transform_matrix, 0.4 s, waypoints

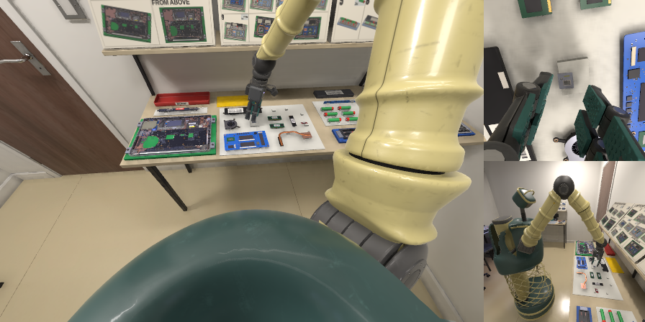R 661 -367 50, 2 14 -99, -69 72 9, 37. Base. Head -27 54. Camera 116 -34 541, 53 -27 -81, -45 -89 0
matrix: -0.728 -0.685 0.022 0.661 -0.676 0.723 0.143 -0.367 -0.114 0.089 -0.989 0.050; gripper: 0.037
base: 0.000 0.000 0.000
head: -0.471 0.938

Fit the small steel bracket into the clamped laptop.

matrix: -0.394 -0.914 -0.098 0.662 -0.915 0.381 0.131 -0.361 -0.083 0.141 -0.987 0.047
